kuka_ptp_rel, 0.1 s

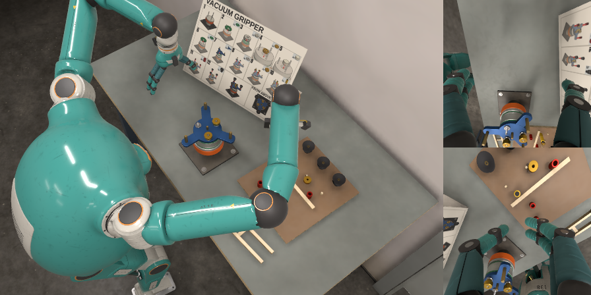R joints 121 61 -80 88 -73 95 -5, 541 -167 157, 0 0 -100, -52 -85 0, 26, tips 0 -22 145, 12 21 146, -12 21 147. L joints 127 85 -81 125 -65 91 72, 384 218 164, -1 0 -100, 100 9 -1, 126, tips 0 84 140, 12 -83 141, -12 -83 141. Torso joints 415. Base. Camera 63 -672 1284, 25 44 -86, 87 -50 0

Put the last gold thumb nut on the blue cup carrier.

R: PTP_REL {A1 -0.88, A2 0.21, A3 0.20, A4 -1.18, A5 -0.67, A6 -0.03, A7 -5.93}
R: GRIP(26.6)
